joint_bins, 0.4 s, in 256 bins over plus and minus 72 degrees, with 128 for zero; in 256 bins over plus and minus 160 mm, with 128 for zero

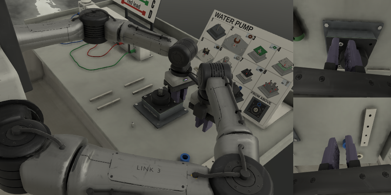R joints 84 49 -83 104 86 -93 47, 521 -251 110, 0 0 -100, 13 -99 0, 15. L joints 88 0 -92 68 88 -87 -29, 563 -89 91, 0 0 -100, -99 13 0, 15. Torso joints 579. Base. Camera 31 -610 687, 47 62 -64, 80 -59 1

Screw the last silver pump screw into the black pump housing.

127 128 128 128 127 129 128 42 128 140 127 171 126 128 210 64 132 128 128 128
